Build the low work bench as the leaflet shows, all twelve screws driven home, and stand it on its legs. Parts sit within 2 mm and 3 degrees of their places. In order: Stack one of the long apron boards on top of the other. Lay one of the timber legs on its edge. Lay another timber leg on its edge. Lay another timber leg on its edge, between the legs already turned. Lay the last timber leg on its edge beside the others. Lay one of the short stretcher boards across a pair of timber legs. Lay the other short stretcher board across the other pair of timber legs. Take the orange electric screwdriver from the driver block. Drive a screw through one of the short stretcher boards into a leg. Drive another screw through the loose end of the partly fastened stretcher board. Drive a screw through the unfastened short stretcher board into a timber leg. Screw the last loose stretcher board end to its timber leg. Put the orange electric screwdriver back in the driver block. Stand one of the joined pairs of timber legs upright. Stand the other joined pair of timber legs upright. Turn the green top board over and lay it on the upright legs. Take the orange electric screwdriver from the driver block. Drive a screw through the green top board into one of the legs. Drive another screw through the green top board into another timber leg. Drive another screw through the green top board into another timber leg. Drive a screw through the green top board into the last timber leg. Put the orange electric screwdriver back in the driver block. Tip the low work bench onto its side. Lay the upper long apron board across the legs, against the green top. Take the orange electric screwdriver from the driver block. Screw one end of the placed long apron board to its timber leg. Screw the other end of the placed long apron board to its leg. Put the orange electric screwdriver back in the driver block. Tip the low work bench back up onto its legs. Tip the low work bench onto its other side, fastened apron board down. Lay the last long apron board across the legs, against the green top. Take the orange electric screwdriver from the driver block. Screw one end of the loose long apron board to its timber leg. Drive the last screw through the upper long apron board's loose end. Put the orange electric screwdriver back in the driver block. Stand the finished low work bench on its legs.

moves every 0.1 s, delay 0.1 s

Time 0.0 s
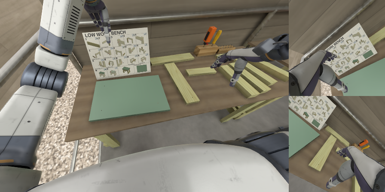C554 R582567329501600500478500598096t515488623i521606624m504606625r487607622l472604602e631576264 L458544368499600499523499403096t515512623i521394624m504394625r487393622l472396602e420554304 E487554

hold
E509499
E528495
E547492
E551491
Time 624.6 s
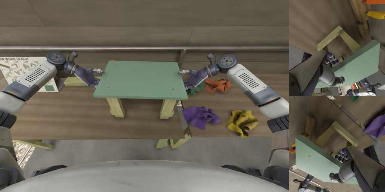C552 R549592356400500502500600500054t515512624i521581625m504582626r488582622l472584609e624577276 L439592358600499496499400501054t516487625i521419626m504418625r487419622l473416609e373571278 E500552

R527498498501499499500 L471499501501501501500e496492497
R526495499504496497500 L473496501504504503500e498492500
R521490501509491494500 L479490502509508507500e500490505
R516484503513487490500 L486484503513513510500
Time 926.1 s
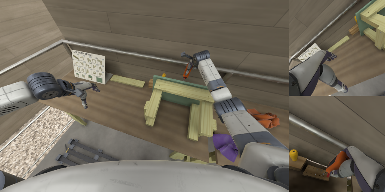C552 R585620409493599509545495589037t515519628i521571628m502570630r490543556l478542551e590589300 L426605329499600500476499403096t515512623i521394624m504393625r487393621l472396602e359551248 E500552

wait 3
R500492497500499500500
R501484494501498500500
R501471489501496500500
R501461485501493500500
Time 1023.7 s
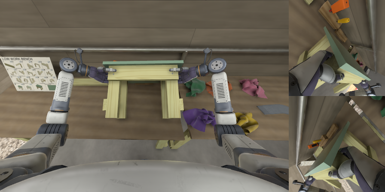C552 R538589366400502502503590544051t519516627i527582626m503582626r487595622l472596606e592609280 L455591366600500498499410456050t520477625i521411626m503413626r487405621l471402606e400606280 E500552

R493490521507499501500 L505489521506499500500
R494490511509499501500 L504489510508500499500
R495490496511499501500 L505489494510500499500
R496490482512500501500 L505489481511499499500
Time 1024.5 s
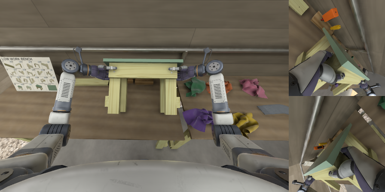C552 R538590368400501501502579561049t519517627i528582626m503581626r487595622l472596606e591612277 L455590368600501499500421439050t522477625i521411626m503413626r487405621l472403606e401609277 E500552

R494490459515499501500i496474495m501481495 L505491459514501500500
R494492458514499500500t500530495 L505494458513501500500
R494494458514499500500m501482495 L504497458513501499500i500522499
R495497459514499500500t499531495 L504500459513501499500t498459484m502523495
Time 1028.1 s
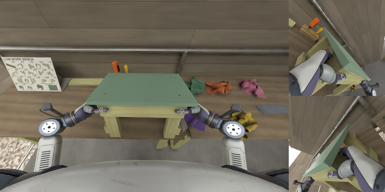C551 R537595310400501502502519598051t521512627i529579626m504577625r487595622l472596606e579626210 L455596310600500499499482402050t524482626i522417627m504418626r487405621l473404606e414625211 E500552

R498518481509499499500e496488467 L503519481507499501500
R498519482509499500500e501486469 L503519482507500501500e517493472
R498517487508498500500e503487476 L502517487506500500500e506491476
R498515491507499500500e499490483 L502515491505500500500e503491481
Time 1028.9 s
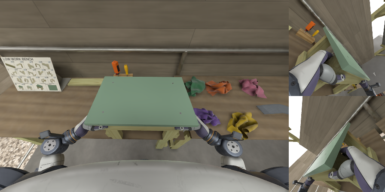C552 R537604295400500502502498600051t518512627i529579626m503578626r487595622l472596606e575617189 L454605295600500499499502400050t521482626i521417627m503418626r487405621l473404606e424620192 E500552

R498507493e504494494 L502507495503500500500t503455483e498493491
R498506496502498500500i496477496m501485496e507495496 L503506497t503456483m501521494e495494494
Lt502456484i499519498e496496496
Rt497533495 L502504498499500501500i499520498m500522494
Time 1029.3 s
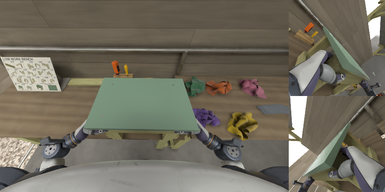C552 R537606292400500502502493600051t520514628i530580626m504579626r487595622l472596606e575615185 L454608292600500499499507400050t524481625i522415627m504417626r487405621l473404606e423617188 E500552

Rt496532495i494475495m500483496 Lt500458484
Lm500523494
Li498521498
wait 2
Rt498516499i497487499m500491499 Lt500478495i499511500m500512498
Rt499500500i500499500m500499500 Lt501500500i501500500m500501500
Rt500498501i500502500m500502500r500502500l500501500 Lt500502500i500498500m500498500r500498500l500498499
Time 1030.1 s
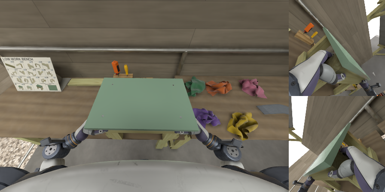C552 R537607292400500502502493600052t521514628i530582626m504580626r487595622l472596606e576615185 L454608292600501499499508400051t525480625i522414627m504416626r487405621l473404606e423617188 E500552

Rt499496501i500503500m500503500r500505500l500503499 Lt499504500i500496501m500496500r500495500l500496498
R500501498t500497500i500502500m500503500r500502500l500504498 L500501499t496514499i499488500m500491500r500490500l500492496
R503501499r500497500 L497500499t493523498i499484497m500486499l499493496
R509501499t500499500 L491500499t493517499i498486496m500493500r500495500
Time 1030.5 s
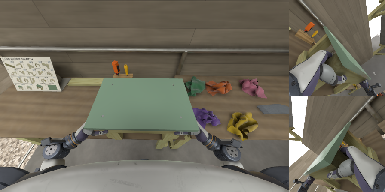C552 R537607291400501501501493600060t520510628i530586626m504585626r487598622l472599605e576615185 L455609292600501499499506400070t523490625i523402627m504408626r487397622l473399604e423617188 E500552

R516501499t500502501 L485499499t494507499i498490496m500500499r500501500l499500500
R523501499t500505500 L477499500t497500500i499498499m500503500r500505500l500501501
R528501502t500508499 L471499504t498499500i500504502r500508500l500503502
R528500510t500507499 L472499513t499499500i500508502r500508500l500504502
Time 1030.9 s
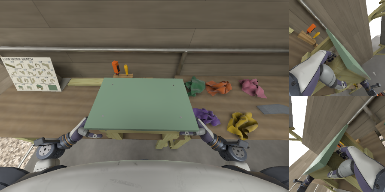C552 R544608291400501501501493600057t520514628i530587626m504585626r487595622l473599605e578614186 L447608292600501499499506400089t516502624i521392623m504405625r487398622l472399604e420616188 E500552

R525500520t500505499 L478498523i500509502l500504502
R519500536499500500500t500509499 L485498535498500500500i500509501
R513499548497500500500t499501499i499505500m500504500l500503498 L491499546497500500500
R507499554497501500500t497489499i495510499m500510499l500501500 L498499553497500500500
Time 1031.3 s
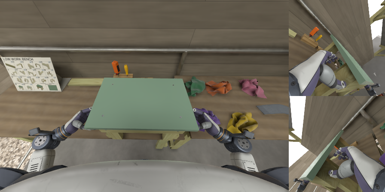C552 R553608301400501501501494600051t521520627i530586626m504585626r487595622l473599605e585617194 L439608303600501499499505400082t515501624i521404626m504405625r487405622l472404606e412619198 E500552

R503499555497501500500t496484499i494508499l500499501 L502497556498500500500
R502497555t496485498i494504499r500501500l499498501 L499497559498500500500
R502496555497501500500t497490499i496500500 L496499560497500500500
R502497552i497500500l500499500 L496500556497500501500
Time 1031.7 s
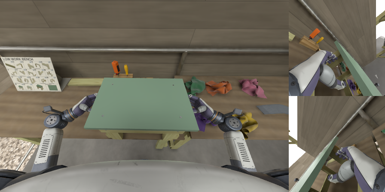C552 R555606323400500501501497600076t516503625i523595625m504595625r487595622l472596606e594622215 L438607326600500498498502400081t515501624i521405626m504405625r487405622l472404607e404623219 E500552

R501498545498501499500t499497500 L498499547498499501500
R500499533498501499500 L500498534498499501500
R501499521 L501499521
R501499510 L501500510
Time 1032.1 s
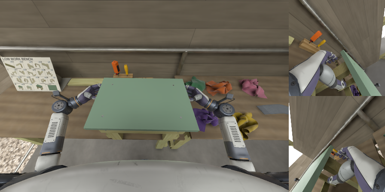C552 R555606340400501501501500600081t515499625i521595625m504595625r487595622l473593608e597623233 L438606343600501498498499400081t515501624i521405626m504405625r487405622l472404607e401623237 E500552

hold
hold
hold
hold
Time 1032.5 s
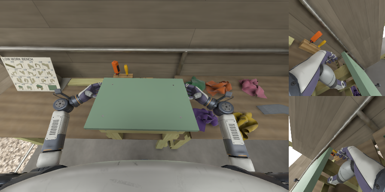C552 R555606342400501502502501600081t515499625i521595625m504595625r487595622l473593608e597622236 L438606345600501498498498400081t515501624i521405626m504405625r487405622l472404607e401622241 E500552

R495500500t500504499i500495500m500495500r500495500l499495501 L504500499t500493501i500505500m500506500r500505500l500504502
R490500500t500509499r500490500 L510500499i500510500m500510500
R483500500t500504500i500495500m500495500r500496500 L517500498i500504500m500505500r500505500l500504502
R478500499t500505500i500495500m500495500r500496500 L521501497t499497500i500504500m500504500r500505500l500503501
R476500499i500495500m500495500r500498500 L523501498l500504501
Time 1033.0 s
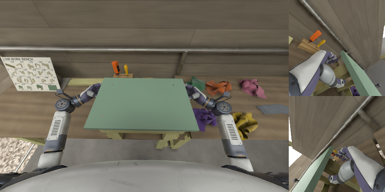C552 R552606342400501502502501600069t515506624i521590625m504590625r487588622l473585610e596623235 L441606344600501498498498400067t516495625i521413626m504413625r487410622l472408608e402623240 E500552

R478500500t500513500i500494501m500498500 L522500499t500498500r500503500l500503500
R480500501t500501500i500499500 L521500501t500496500i500502500m500502500
R482499501m500499500l500500499 L519500501t501480498i500510499m500506499
R484500500e498501501 L515499501t500496500i500503500m500502500
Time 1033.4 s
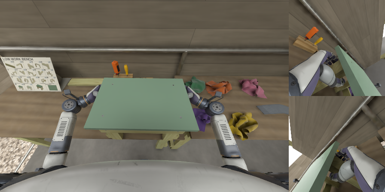C552 R543606342400501502502501600057t515514625i521584626m504586625r487586622l473584611e593625236 L450607344600501498498498400063t515492625i521415626m504415625r487414622l474416610e405625239 E500552

R489500500l499504499e499501501 L510499500t500505500i500497500m500498500
R493500499e500501500 Ll500500499
Re499501500 Ll499496499
R499500500l500501499
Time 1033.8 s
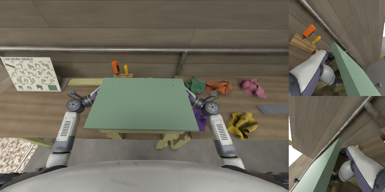C552 R538605341400501502502501600061t515509624i521585625m504585625r487586622l473585610e592625236 L455606344600501498498498400059t515490625i521416625m504415625r487414622l474417611e407625239 E500552

hold
Ll499499499
Rl499504499 Lt502485500i500515500m500515500
Lt503471500i502510502m498510503
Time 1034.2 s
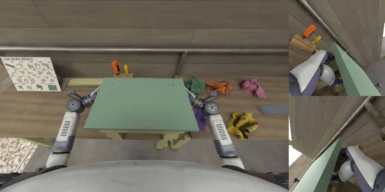C552 R538605342400501502502500600061t515509624i521585625m504585625r487586622l474583611e592625236 L455606344600501498498498400062t515492625i521415625m504415625r487414622l473414610e407625239 E500552

Rl499500500 Lt505460493i502521497m500520494
Rl499501499 Lt507454481i501521495m501520493
Rl500501499 Lt507454477i499521495m501520493
Rl500500499 Lt506454477i499521494m501520492
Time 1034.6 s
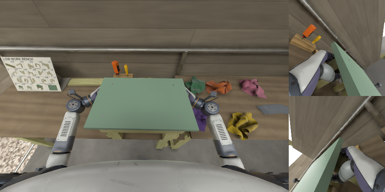C552 R538605342400501502502500600061t515509624i521585625m504585625r487586622l473584611e592625236 L455606344600501498498498400032t518474626i523427626m504427625r487414622l474417611e407625239 E500552

Rl499504499
hold
hold
Rl499501499
hold
